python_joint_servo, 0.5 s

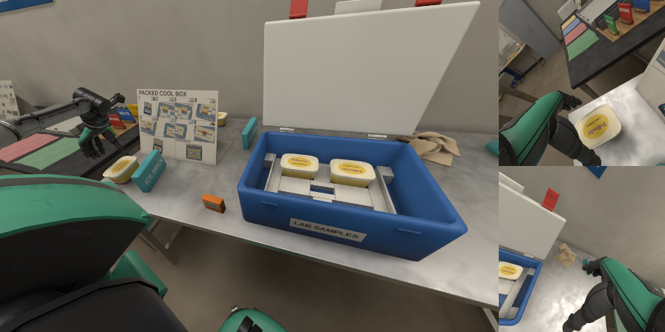R joints 129 35 -67 69 -102 106 -149, 546 -210 1332, 0 0 -100, 100 0 0, 96, tips 15 -12 123, 21 106 124, 4 106 125, -13 107 122, -28 104 102. L joints 80 108 -79 77 62 -83 89, 235 792 947, 1 -4 -100, 42 -90 4, 96, tips 15 12 123, 21 -104 125, 4 -106 125, -13 -107 121, -28 -105 102. Torso joints 229. Base. Head 35 35. Camera 134 51 1287, 58 47 -66, 57 -82 -8
right.servo_j([2.248, 0.605, -1.162, 1.198, -1.788, 1.856, -2.598])
right.gripper.move(0.096)
right.move_thumb(0.015, -0.012, 0.123)
right.move_index(0.021, 0.106, 0.124)
right.move_middle(0.004, 0.106, 0.125)
right.move_ring(-0.013, 0.107, 0.122)
right.move_little(-0.028, 0.104, 0.102)
left.servo_j([1.395, 1.878, -1.376, 1.347, 1.080, -1.453, 1.545])
left.gripper.move(0.096)
left.move_thumb(0.015, 0.012, 0.123)
left.move_index(0.021, -0.104, 0.125)
left.move_middle(0.004, -0.106, 0.125)
left.move_ring(-0.013, -0.107, 0.121)
left.move_little(-0.028, -0.105, 0.102)
torso.move(0.229)
base.move(0.000, 0.000, 0.000)
head.move(0.612, 0.612)

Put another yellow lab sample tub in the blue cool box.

left.servo_j([1.391, 1.876, -1.385, 1.337, 1.079, -1.437, 1.550])
left.move_index(0.021, -0.105, 0.124)
left.move_middle(0.004, -0.107, 0.125)
